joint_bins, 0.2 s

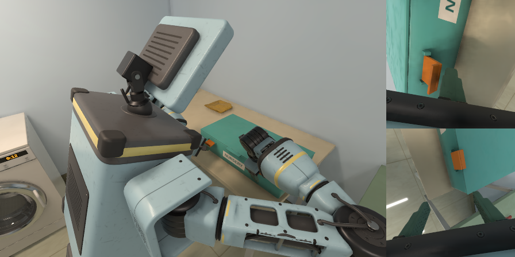R joints 113 56 -87 135 65 -87 -11, 447 -217 1008, 46 0 -89, 89 1 46, 80. L joints 108 36 -124 125 12 -78 25, 490 159 857, 77 0 -63, -63 0 -77, 0. Torso joints 443. Base. Camera -76 -476 1547, 50 67 -55, 79 -61 -2

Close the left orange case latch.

128 128 128 128 128 128 128 186 131 129 130 128 131 130 125 1 128 128 128 128
